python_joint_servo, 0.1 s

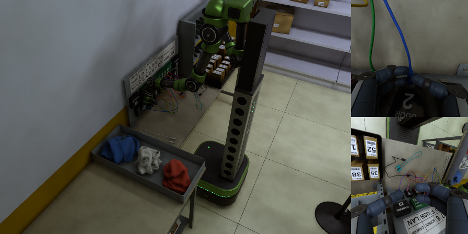R joints 39 -17 143 -1 -108 -138, 299 -323 367, 11 46 -88, -24 87 43, 22, tips 0 -20 130, 12 18 131, -12 19 130. L joints -2 8 67 -33 -68 -81, 531 235 75, 12 -17 -98, 14 98 -15, 3, tips 0 11 127, 12 -10 131, -12 -8 131. Torso joints 811. Base. Camera -442 1606 1490, 35 -65 -67, -88 -48 1
right.servo_j([0.680, -0.294, 2.493, -0.013, -1.878, -2.403])
right.gripper.move(0.022)
right.move_thumb(0.000, -0.020, 0.130)
right.move_index(0.012, 0.018, 0.131)
right.move_middle(-0.012, 0.019, 0.130)
left.servo_j([-0.042, 0.147, 1.166, -0.579, -1.192, -1.419])
left.gripper.move(0.003)
left.move_thumb(0.000, 0.011, 0.127)
left.move_index(0.012, -0.010, 0.131)
left.move_middle(-0.012, -0.008, 0.131)
torso.move(0.811)
base.move(0.000, 0.000, 0.000)

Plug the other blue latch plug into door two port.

right.servo_j([0.675, -0.291, 2.490, -0.015, -1.879, -2.400])
right.move_index(0.012, 0.019, 0.131)
right.move_middle(-0.012, 0.019, 0.131)
left.servo_j([-0.041, 0.181, 1.121, -0.581, -1.183, -1.415])
left.gripper.move(0.000)
left.move_thumb(0.000, 0.003, 0.123)
left.move_index(0.012, -0.002, 0.126)
left.move_middle(-0.012, 0.001, 0.126)
